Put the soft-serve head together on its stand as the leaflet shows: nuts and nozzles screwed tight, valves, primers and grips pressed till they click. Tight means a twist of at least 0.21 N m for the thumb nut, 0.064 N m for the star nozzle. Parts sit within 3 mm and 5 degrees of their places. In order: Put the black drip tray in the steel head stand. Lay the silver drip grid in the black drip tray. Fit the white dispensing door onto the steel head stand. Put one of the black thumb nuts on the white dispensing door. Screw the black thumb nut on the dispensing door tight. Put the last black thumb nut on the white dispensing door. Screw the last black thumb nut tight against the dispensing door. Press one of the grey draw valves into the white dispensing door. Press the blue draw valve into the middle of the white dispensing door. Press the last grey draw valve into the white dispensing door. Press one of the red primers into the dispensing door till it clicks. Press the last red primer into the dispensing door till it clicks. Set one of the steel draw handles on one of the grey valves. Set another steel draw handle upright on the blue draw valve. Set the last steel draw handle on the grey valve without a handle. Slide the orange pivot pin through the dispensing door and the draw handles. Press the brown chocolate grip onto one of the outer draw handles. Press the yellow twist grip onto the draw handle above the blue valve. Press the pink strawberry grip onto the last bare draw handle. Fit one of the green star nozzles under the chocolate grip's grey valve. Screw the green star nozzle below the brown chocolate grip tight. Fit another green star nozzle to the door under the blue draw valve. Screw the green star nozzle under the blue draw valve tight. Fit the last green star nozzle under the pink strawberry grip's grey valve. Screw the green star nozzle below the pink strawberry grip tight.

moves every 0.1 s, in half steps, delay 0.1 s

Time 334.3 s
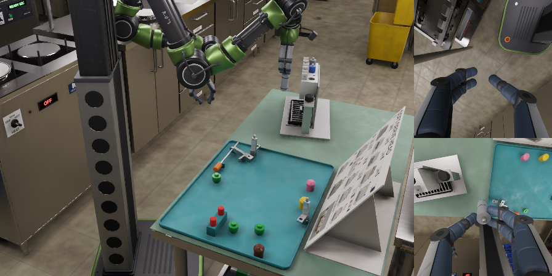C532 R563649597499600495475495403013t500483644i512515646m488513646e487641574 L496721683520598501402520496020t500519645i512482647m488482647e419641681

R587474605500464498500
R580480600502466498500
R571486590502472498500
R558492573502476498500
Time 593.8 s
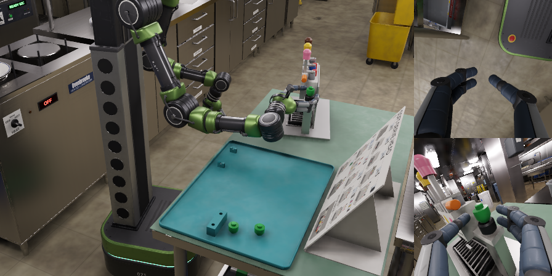C532 R587682615584493554553530421043t500470646i512530647m488532646e475697614 L509780731519598496404520520020t500519645i512482647m488482647e434699748

Rt500508500i500491498
Rt500509499i500491498
Rt500509499i500492499
Rt500509499i500493499
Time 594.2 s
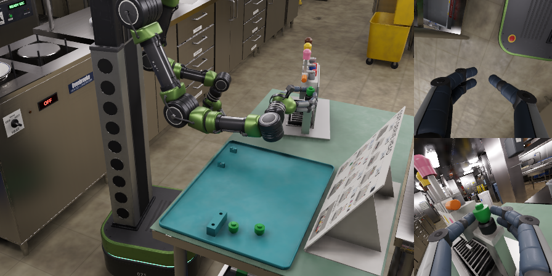C532 R587682615584493554553530421030t500479646i512520645m488532646e475697614 L509780731519598496404520520020t500519645i512482647m488482647e434699748

Rt500509499i500493499
Rt500509498
Ri500492498
Rt500507498i500491497
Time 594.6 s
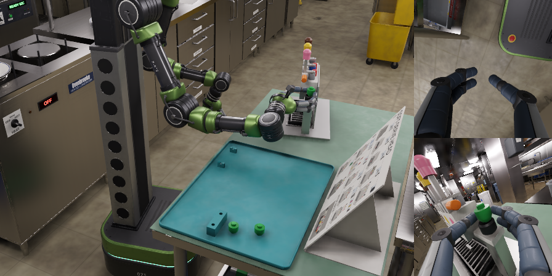C532 R587682615584493554553530421027t500483646i512521646m488532646e475697614 L509780731519598496404520520020t500519645i512482647m488482647e434699748

hold
hold
R498490500
R496480499
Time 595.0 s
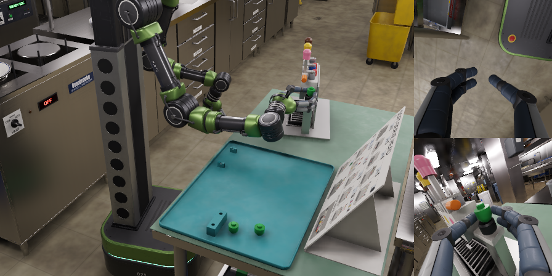C532 R587682615584493554553530421027t500483646i512521646m488532646e475697614 L509780731519598496404520520020t500519645i512482647m488482647e434699748

R485472493
R476472488
R475480490
hold
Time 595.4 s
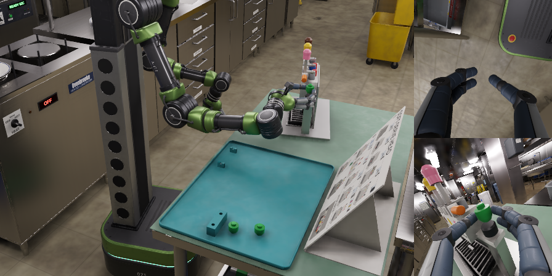C532 R585678614584493554553530421027t500483646i512521646m488532646e474698614 L509780731519598496404520520020t500519645i512482647m488482647e434699748

hold
hold
hold
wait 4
R481500503t500502499i500501500m500492500
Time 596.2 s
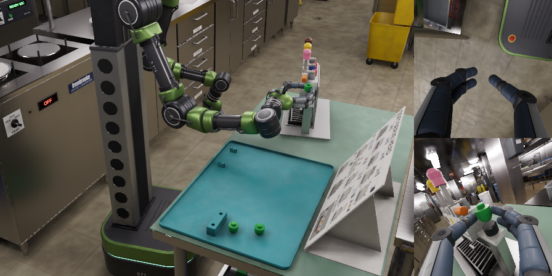C532 R584677613584493554553530421027t500483646i512521646m488532646e473698614 L509780731519598496404520520020t500519645i512482647m488482647e434699748

R464504508498502500500m500489500
R445514521498504500500m500489500
R438522538500506500500
R447534560500508500500t500505498i500496499m500502500
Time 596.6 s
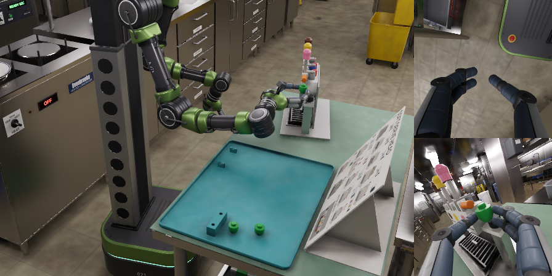C532 R578679615585494552552529420023t500483646i512524647m488522646e469700616 L509780731519598496404520520020t500519645i512482647m488482647e434699748

R462540576500508500500t500508497i500494498m500501499
R483544582500506500500t500510497i500492498m500499499
R501544584500506500500t500508497i500491498
R514542582500506500500i500489498
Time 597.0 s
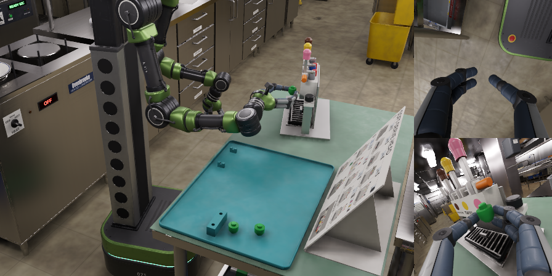C532 R573686627587494549548529417020t500487645i512525647m488522645e457704624 L509780731519598496404520520020t500519645i512482647m488482647e434699748

R520542583500506500500t500506498
R522538583500506500500i500488497
R526534584500506500500
R530530581498506500500
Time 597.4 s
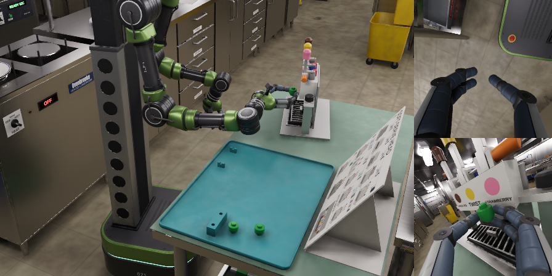C532 R576693641589494545545529416019t500487645i512525647m488521645e453705629 L509780731519598496404520520020t500519645i512482647m488482647e434699748

R533530579498506500500
R532526573500506500500
R531522565500506500500
R523516551
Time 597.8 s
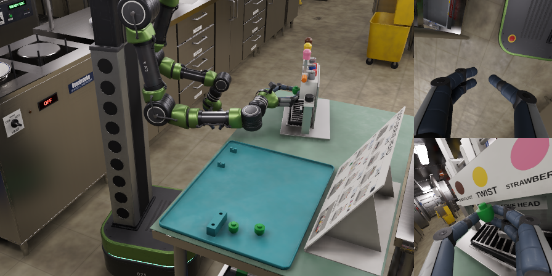C532 R582698654591494542542529414019t500486645i512525647m488520645e454705631 L509780731519598496404520520020t500519645i512482647m488482647e434699748

R518510538
R508504522500502500500
hold
hold
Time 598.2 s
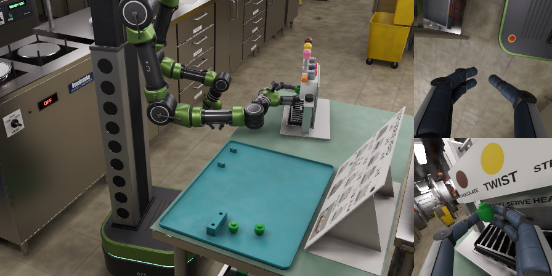C532 R585700661591494540540529413019t500486645i512525647m488520645e456705632 L509780731519598496404520520020t500519645i512482647m488482647e434699748

R498498500
hold
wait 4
R509498504
R521498510
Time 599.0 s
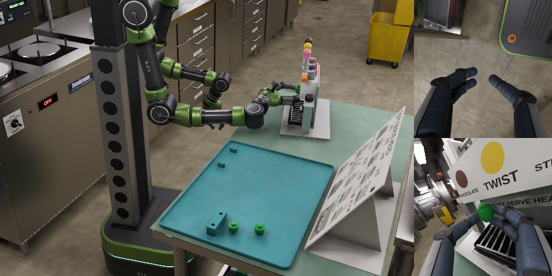C532 R586700661591494540540529413019t500486645i512525647m488520645e456705632 L509780731519598496404520520020t500519645i512482647m488482647e434699748

R538498517
R547498523500502498500
R547498521500508498500
R539498519500514500500
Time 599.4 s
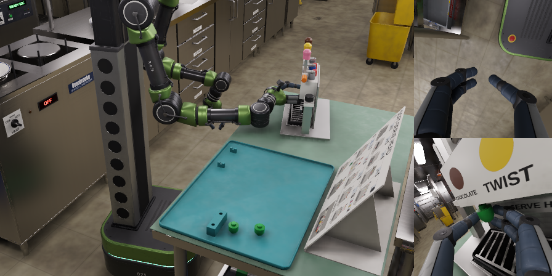C532 R592700664592493539540529413019t500486645i512525647m488520645e461704632 L509780731519598496404520520020t500519645i512482647m488482647e434699748

R528498515500518500500
R520498512500518500500
R511498506500514500500
R506498501500510500500
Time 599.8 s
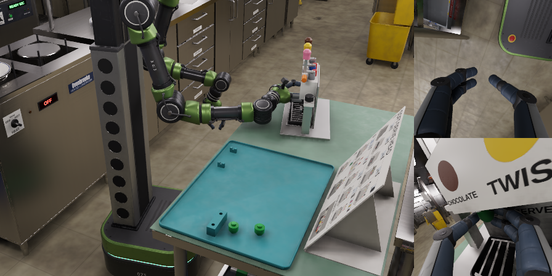C532 R598700666595493530531529410019t500486645i512525647m488520645e464703633 L509780731519598496404520520020t500519645i512482647m488482647e434699748

hold
hold
hold
Rt500505498i500488496
hold
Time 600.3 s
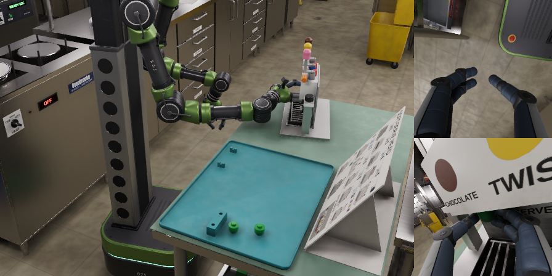C532 R598700666596494527528529409019t500486645i512525647m488520645e463703633 L509780731519598496404520520020t500519645i512482647m488482647e434699748

hold
hold
hold
hold
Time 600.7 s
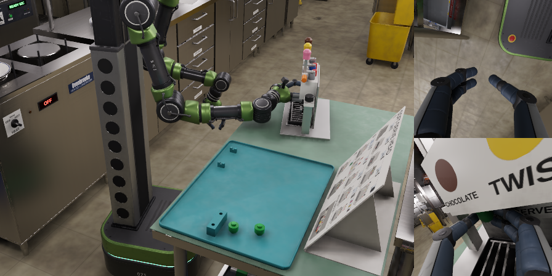C532 R598700666596494527528529409020t500485645i512524646m488520645e463703633 L509780731519598496404520520020t500519645i512482647m488482647e434699748

R496496501
R494492501
R494492501
R494492499
R496494497
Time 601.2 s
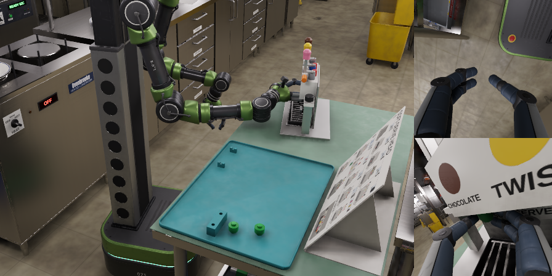C532 R598699666596494527528529409020t500485645i512524646m488520645e463703633 L509780731519598496404520520020t500519645i512482647m488482647e434699748

hold
R500496498
R500496500
hold
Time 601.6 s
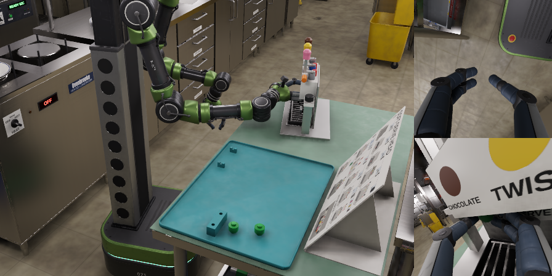C532 R598699666596494527528529409020t500485645i512524646m488520645e463703633 L509780731519598496404520520020t500519645i512482647m488482647e434699748

R497498504
hold
R495498503
hold
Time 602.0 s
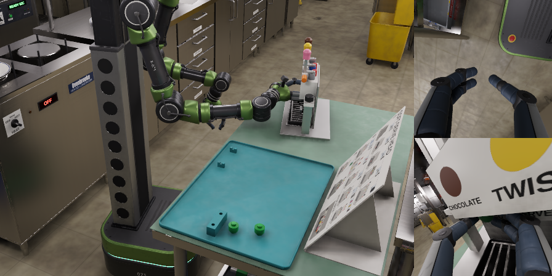C532 R598698666596494527528529409020t500486645i512524646m488520645e463703633 L509780731519598496404520520020t500519645i512482647m488482647e434699748

R496498499
R496496497
hold
R498496498
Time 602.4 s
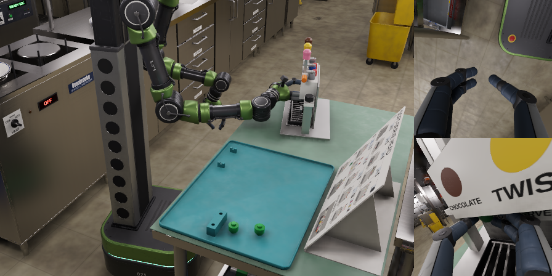C532 R598698666596494527528529409020t500486645i512524646m488520645e463703633 L509780731519598496404520520020t500519645i512482647m488482647e434699748

hold
R500496500
hold
hold
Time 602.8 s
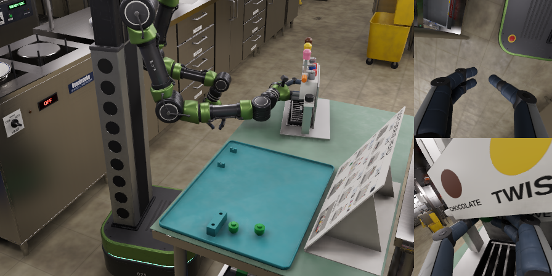C532 R598698666596493527528529409020t500485645i512524646m488520645e463703633 L509780731519598496404520520020t500519645i512482647m488482647e434699748

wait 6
R498498500500494500500
R498498500500488500500
R498498498500484500500
R498498498500484498500
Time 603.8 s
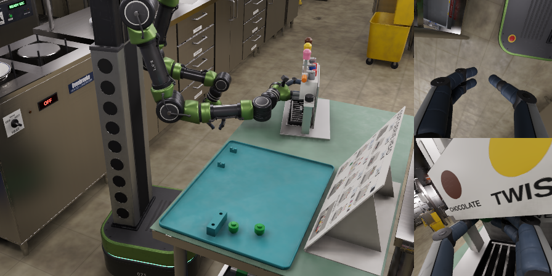C532 R598698666595494530531529409020t500485645i512524646m488520645e464703633 L509780731519598496404520520020t500519645i512482647m488482647e434699748

R498498498500484498500
R496498499500486500500
hold
hold
